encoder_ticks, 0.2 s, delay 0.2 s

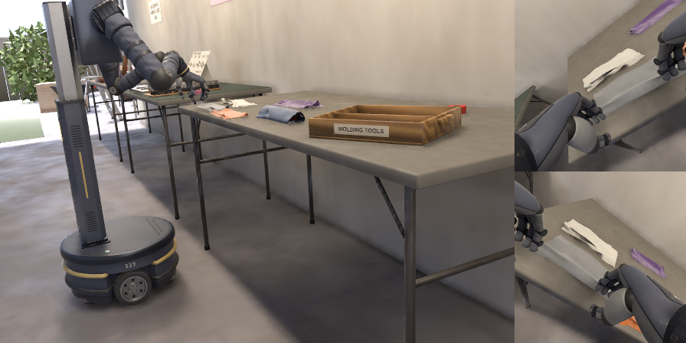R joints 26 32 -57 123 8 -86 65, 442 -81 863, 2 9 -100, 100 0 2, 26, tips 15 26 124, 21 67 126, 4 68 125, -12 68 121, -28 69 110. L joints 11 21 -39 123 1 -87 46, 442 88 863, 1 -8 -100, -100 0 -1, 26, tips 15 -26 124, 21 -67 125, 4 -67 125, -13 -68 122, -28 -70 109. Torso joints 736. Base. Camera -272 -2321 1086, 39 89 -25, 90 -42 -8
2339,2410,1403,3449,2135,1067,2787,26,15,26,124,21,67,126,4,68,125,-12,68,121,-28,69,110,2173,2287,1609,3453,2059,1055,2570,26,15,-26,124,21,-67,125,4,-67,125,-13,-68,122,-28,-70,109,736,0,0,2048

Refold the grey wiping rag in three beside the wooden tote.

2349,2410,1416,3424,2150,1082,2778,26,15,26,124,21,67,125,4,67,125,-12,68,121,-28,69,110,2197,2275,1612,3419,2072,1065,2558,26,15,-26,125,21,-67,125,4,-67,125,-13,-68,122,-28,-70,109,736,0,0,2048
